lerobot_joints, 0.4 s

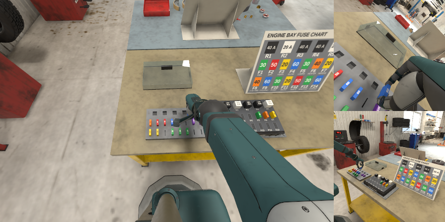R joints -90 5 120 17 0, 45 493 112, 0 0 -100, 0 100 0, 13, tips 15 26 124, 15 65 126, 6 44 65. Torso joints 480. Base. Head 88 62. Camera -58 237 613, 2 47 -88, 100 -4 0
{"j1.pos": -90.0, "j2.pos": 5.4, "j3.pos": 120.4, "j4.pos": 17.2, "j5.pos": -0.2, "grip.pos": 14, "thumb_x.pos": 14.8, "thumb_y.pos": 25.9, "thumb_z.pos": 124.2, "index_x.pos": 15.2, "index_y.pos": 65.0, "index_z.pos": 125.7, "middle_x.pos": 6.3, "middle_y.pos": 43.8, "middle_z.pos": 64.6, "t1.pos": 480.0, "forward.pos": 0.0, "left.pos": 0.0, "turn_left.pos": 0.0, "pan.pos": 88.0, "tilt.pos": 62.0}

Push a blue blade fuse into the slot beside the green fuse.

{"j1.pos": -89.8, "j2.pos": 5.5, "j3.pos": 120.4, "j4.pos": 17.1, "j5.pos": -0.3, "grip.pos": 0, "thumb_x.pos": 15.6, "thumb_y.pos": 37.6, "thumb_z.pos": 121.4, "index_x.pos": 16.1, "index_y.pos": 53.6, "index_z.pos": 122.5, "middle_x.pos": 6.3, "middle_y.pos": 44.3, "middle_z.pos": 63.0, "t1.pos": 480.0, "forward.pos": 12.0, "left.pos": 0.0, "turn_left.pos": 0.0, "pan.pos": 88.0, "tilt.pos": 62.0}
